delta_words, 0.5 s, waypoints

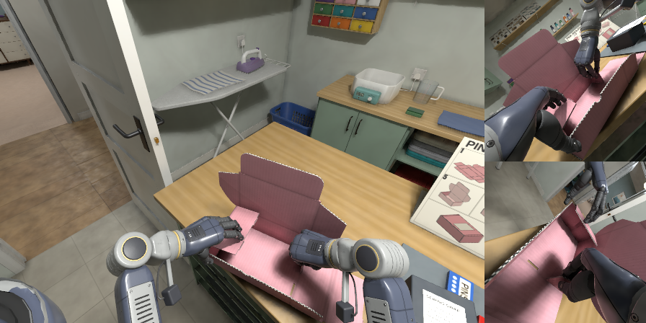R 161 590 289, 13 95 27, -89 -1 45, 0, tips 15 38 123, 20 49 125, 3 50 123, -13 51 122, -28 50 110. L -45 549 304, 34 91 23, -76 41 -49, 83, tips 15 3 125, 22 -96 125, 4 -96 125, -13 -97 122, -27 -97 106. Base. Head 14 40. Camera 1489, 0 65 76, 100 0 0

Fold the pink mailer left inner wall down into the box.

R right 1 down 8 tipnear 1t504531485i499482491m501494497r501496498l501499499 L right 5 down 4 away 13 tipnear 2 tipleft 2t500500500i499500500m500500500r500500500l500500500 B500500500
